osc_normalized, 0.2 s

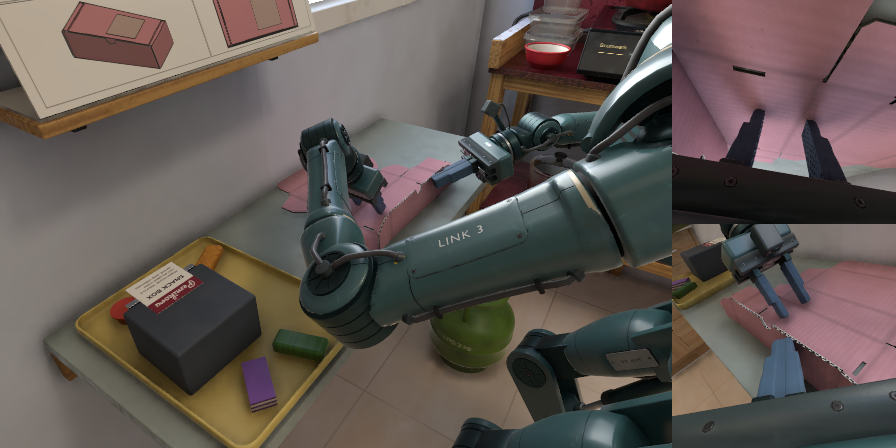R 409 -60 54, 51 79 -34, 84 -55 0, 0. L 497 42 18, 3 -59 -81, 100 4 0, 40. Base. Camera 68 621 475, 54 -61 -58, -76 -65 -2

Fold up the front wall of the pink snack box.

[-0.063, -0.041, -0.016, 0.000, 0.000, 0.000, 1.00, 0.000, 0.000, 0.000, 0.000, 0.000, 0.000, 0.27, 0.000, 0.000, 0.000]
